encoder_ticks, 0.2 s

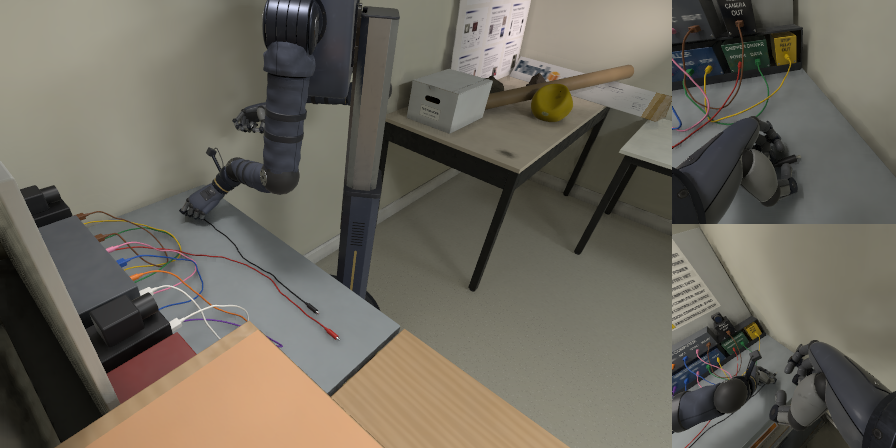R joints -42 4 11 125 73 -54 -9, 281 -122 223, 3 85 -53, 100 -4 0, 15, tips 17 25 106, 18 68 107, 6 44 74, -10 40 66, -21 39 59. L joints 2 8 -54 76 -44 -65 139, 424 58 12, 43 -28 -86, -55 -84 0, 11, tips 18 -29 107, 18 -65 108, 6 -43 74, -10 -40 66, -21 -39 59. Torso joints 881. Base. Camera -91 1106 786, 4 -81 -59, -99 -9 6
1573,2093,2173,3474,2878,1430,1950,15,17,25,106,18,68,107,6,44,74,-10,40,66,-21,39,59,2072,2140,1436,2910,1552,1303,3632,11,18,-29,107,18,-65,108,6,-43,74,-10,-40,66,-21,-39,59,881,0,0,2048

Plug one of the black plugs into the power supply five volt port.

1573,2093,2173,3474,2878,1430,1950,15,18,25,107,18,68,107,6,43,73,-10,40,66,-22,39,59,2074,2135,1435,2891,1546,1313,3643,11,18,-28,107,18,-65,108,6,-43,74,-10,-40,66,-21,-39,59,881,0,0,2048
